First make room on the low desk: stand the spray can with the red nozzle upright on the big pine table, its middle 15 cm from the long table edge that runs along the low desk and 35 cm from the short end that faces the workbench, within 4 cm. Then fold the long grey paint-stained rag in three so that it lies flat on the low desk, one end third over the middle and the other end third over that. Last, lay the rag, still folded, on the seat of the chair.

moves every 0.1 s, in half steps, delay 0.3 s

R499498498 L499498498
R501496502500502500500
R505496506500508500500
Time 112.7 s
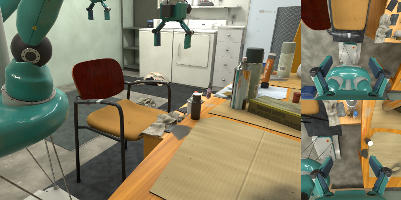C520 R517519443500600500584500446096e452445415 L437499548500600500584500446096e375458516

R509498514500514500500 L500496500
R514498520500520500500
R518500524500524500500
R517502527500528500500
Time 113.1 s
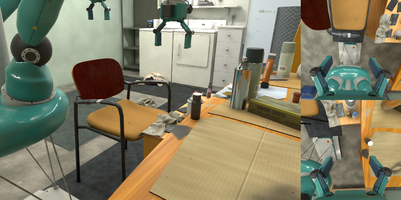C520 R518519444500600500581500441096e454445416 L437499547500600500584500446096e375458516

R519504529500530500500
R520504530502532499500
R521506532502532499500
R520508530500532500500
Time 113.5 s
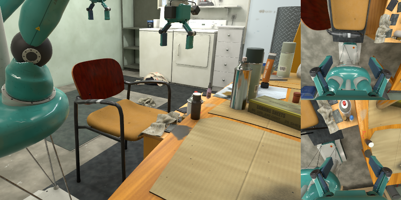C520 R522520450500600500567500426096e459448420 L437499548500600500584500446096e375458516

R520512530500530500500
R520512530500530500500
R520512530502532499500
R517514530502532499500
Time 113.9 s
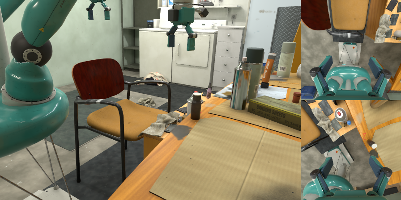C520 R527523457500600500547500412096e464452424 L437499548500600500584500446096e375458516

R519516529500530500500
R522516529500530500500
R522518529502532499500
R520520527502532499500
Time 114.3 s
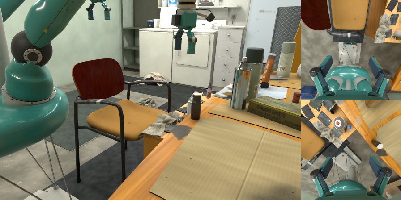C520 R531526464500600500525500403096e469456429 L437499548500600500584500446096e375458516

R520522527500530500500
R519524529500530500500
R519526529500530497500
R519526526500532497500
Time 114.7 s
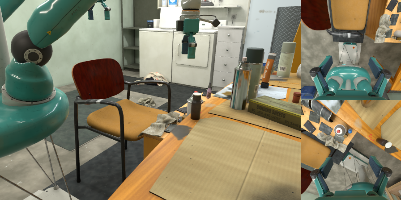C520 R536531470499600500502500400096e474462435 L437499548500600500584500446096e375458516

R520534525500532500500
R522542523500530500500
R522552526500530500500
R520558527502532499500
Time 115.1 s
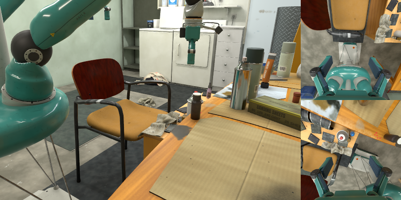C520 R540538476500600500478500402096e479469440 L437499548500600500584500446096e375458516

R519560526502530499500
R518554522502526499500
R514544517500520500500
R509530514500514500500
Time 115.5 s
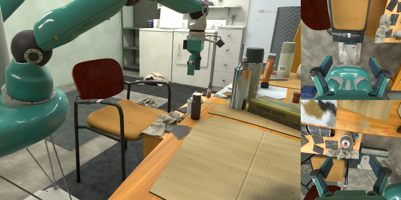C520 R545551482500600500456500410096e484479446 L437499548500600500584500446096e375458516

R504516507500508497500
R501504502
hold
hold
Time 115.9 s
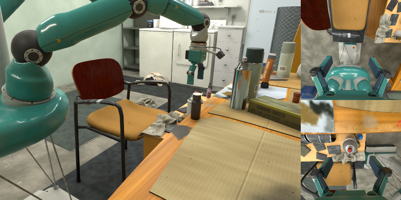C520 R547559485500600500446500416096e486486449 L437499548500600500584500446096e375458516

hold
hold
hold
R499492498
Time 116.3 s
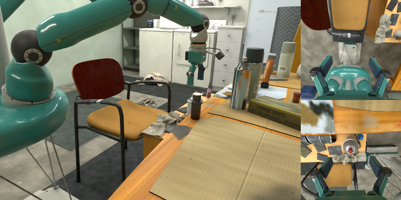C520 R547560485501600500446500416096e486485449 L437499548500600500584500446096e375458516

hold
hold
hold
R500504500
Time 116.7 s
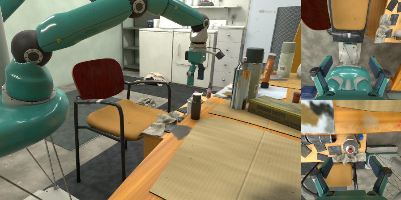C520 R547559485501600500446500416096e486485449 L437499548500600500584500446096e375458516

R502514499
R500528497
R500536497
R500546497
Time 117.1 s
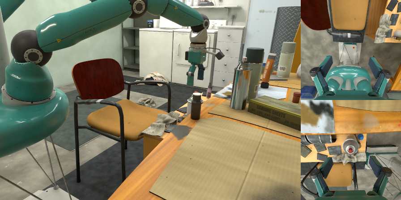C520 R547561485501600500446500416096e487486449 L437499548500600500584500446096e375458516

R500552497
R500554497
R502552499
R502546499
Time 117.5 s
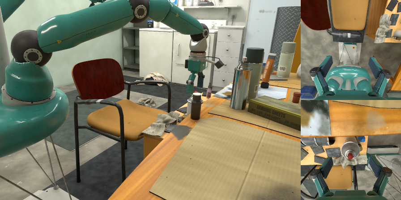C520 R547571485500600500446500416096e488490449 L437499548500600500584500446096e375458516

R500538500
R500528500
R500520500
hold
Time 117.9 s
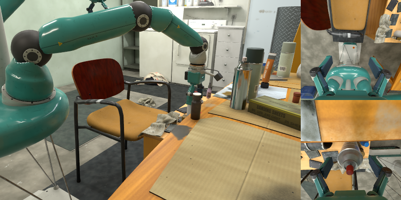C520 R548582485500600500446500416096e490496450 L437499548500600500584500446096e375458516

R499498498
R499496498500500500481
hold
hold
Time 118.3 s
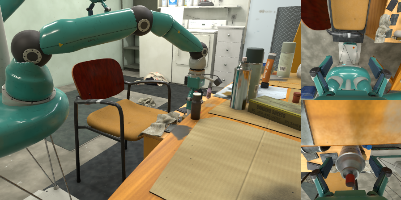C520 R548585485501600500446500416096e490498451 L437499548500600500584500446096e375458516

hold
hold
hold
R500496500500500500488
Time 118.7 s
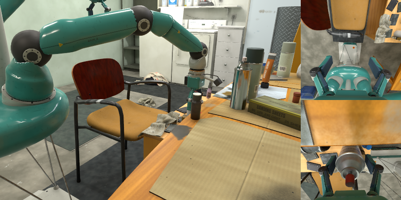C520 R548585485500600500446500416077e490499451 L437499548500600500584500446096e375458516

hold
hold
hold
R499496498500500500490
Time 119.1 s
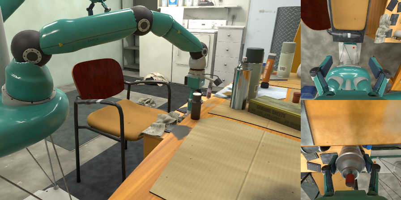C520 R548585485500600500446500416065e490499451 L437499548500600500584500446096e375458516

R499496498500500500490
R499496498500500500490
hold
hold
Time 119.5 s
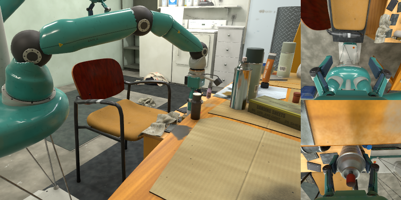C520 R548585485500600500446500416065e490499451 L437499548500600500584500446096e375458516

hold
hold
hold
R499486498
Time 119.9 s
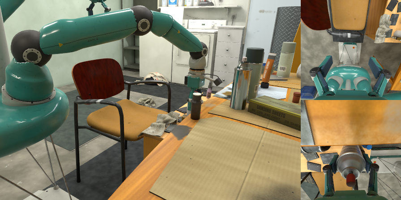C520 R548585485501600500446500416065e490499451 L437499548500600500584500446096e375458516

R497470500
R498448501
R497434500
R499422498
